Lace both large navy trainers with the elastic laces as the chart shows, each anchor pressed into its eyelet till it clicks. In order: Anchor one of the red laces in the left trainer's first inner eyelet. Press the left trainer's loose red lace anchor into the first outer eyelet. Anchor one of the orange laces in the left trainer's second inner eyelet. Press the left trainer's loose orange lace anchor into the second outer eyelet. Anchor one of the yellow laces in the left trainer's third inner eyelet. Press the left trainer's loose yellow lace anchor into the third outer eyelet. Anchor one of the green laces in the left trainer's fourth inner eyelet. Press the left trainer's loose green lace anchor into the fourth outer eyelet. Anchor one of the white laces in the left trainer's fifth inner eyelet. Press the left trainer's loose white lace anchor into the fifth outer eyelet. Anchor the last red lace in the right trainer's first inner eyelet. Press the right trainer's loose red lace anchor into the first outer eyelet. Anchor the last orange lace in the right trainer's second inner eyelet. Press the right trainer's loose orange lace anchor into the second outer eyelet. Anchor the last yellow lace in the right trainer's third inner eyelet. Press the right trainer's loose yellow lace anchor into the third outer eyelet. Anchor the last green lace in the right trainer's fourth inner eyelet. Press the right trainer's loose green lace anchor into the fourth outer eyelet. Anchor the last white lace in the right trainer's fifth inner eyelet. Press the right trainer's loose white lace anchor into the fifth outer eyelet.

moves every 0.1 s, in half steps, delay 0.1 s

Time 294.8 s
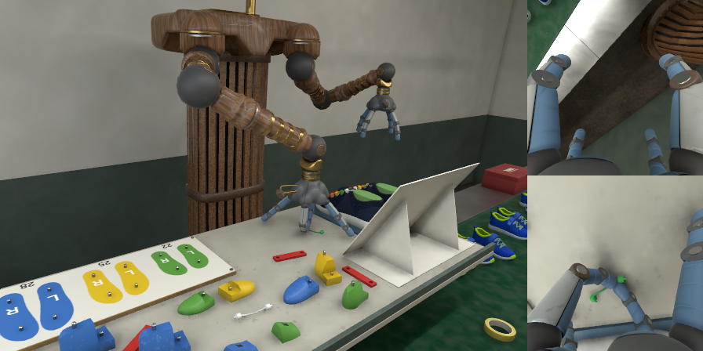C518 R541639542499600500531500595000t500492662i646500658m500509663r355500658e458522498 L639585703500600500421500438196t500610679i610500679m500390679r390500679e580556778

Ri492500506m500496497r508500506
R497500499t500502499i495500504m500497498r508500506
Ri495500504r507500505
Ri497500502r504500503
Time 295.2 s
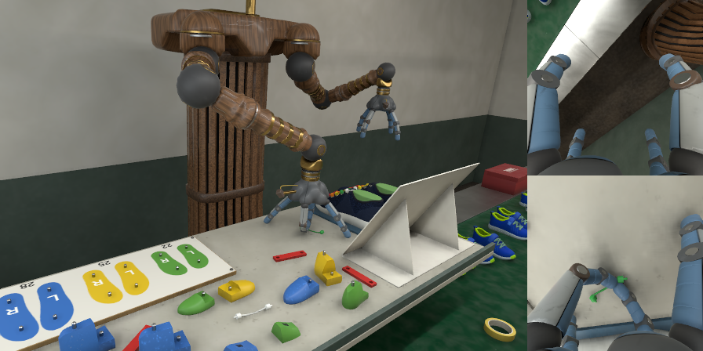C518 R541639542499600500531500595000t500492663i636500666m500508663r364500666e458522498 L639585703500600500421500438196t500610679i610500679m500390679r390500679e580556778

Ri501500499r503500502
Rt500502498i501500499m500496497
R496498500i497500502
R496488500r504500502
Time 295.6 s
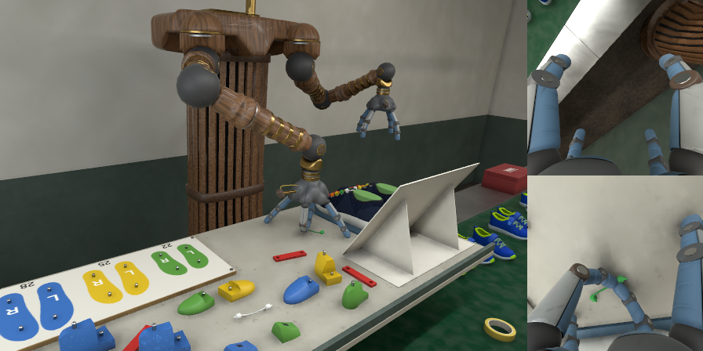C518 R541639542500600500531500595000t500492663i637500665m500508663r365500667e458522498 L639585703500600500421500438196t500610679i610500679m500390679r390500679e580556778

R497476499i495500503r504500503
R502464499r504500502
R503458498i497500502
R505458497i498500501
